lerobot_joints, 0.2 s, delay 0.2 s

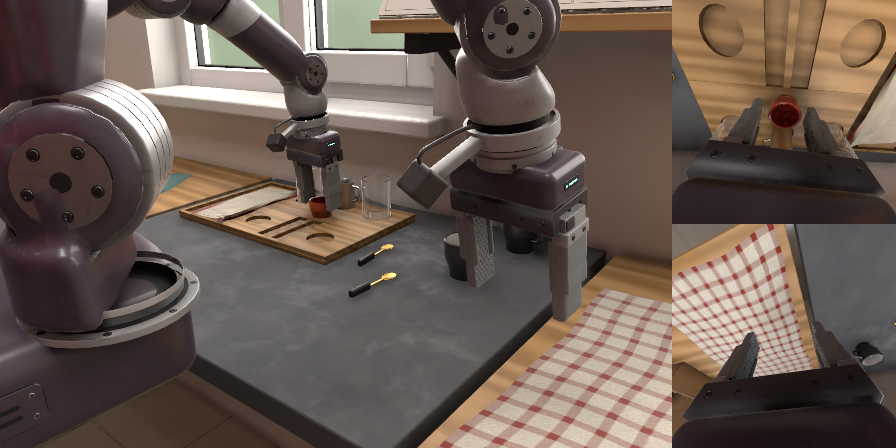R joints 39 -1 31 114 15 27 -46, 337 -379 933, 21 -2 -98, 9 100 0, 75. L joints -6 41 31 55 0 46 3, 585 138 847, 11 -1 -99, 5 100 0, 59. Torso joints 647. Base. Camera -95 -594 1161, 66 67 -34, 70 -71 -4
{"right_j1.pos": 38.9, "right_j2.pos": -1.2, "right_j3.pos": 30.9, "right_j4.pos": 113.9, "right_j5.pos": 14.6, "right_j6.pos": 26.8, "right_j7.pos": -46.0, "right_grip.pos": 79, "left_j1.pos": -5.6, "left_j2.pos": 40.7, "left_j3.pos": 31.3, "left_j4.pos": 55.3, "left_j5.pos": -0.3, "left_j6.pos": 46.4, "left_j7.pos": 2.9, "left_grip.pos": 62, "t1.pos": 647.4, "forward.pos": 0.0, "left.pos": 0.0, "turn_left.pos": 0.0}

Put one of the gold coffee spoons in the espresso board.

{"right_j1.pos": 38.8, "right_j2.pos": -1.1, "right_j3.pos": 30.9, "right_j4.pos": 113.9, "right_j5.pos": 14.5, "right_j6.pos": 26.8, "right_j7.pos": -45.9, "right_grip.pos": 79, "left_j1.pos": -10.1, "left_j2.pos": 31.1, "left_j3.pos": 34.4, "left_j4.pos": 63.9, "left_j5.pos": -1.2, "left_j6.pos": 47.5, "left_j7.pos": 12.6, "left_grip.pos": 56, "t1.pos": 647.3, "forward.pos": -0.1, "left.pos": -0.2, "turn_left.pos": 0.0}
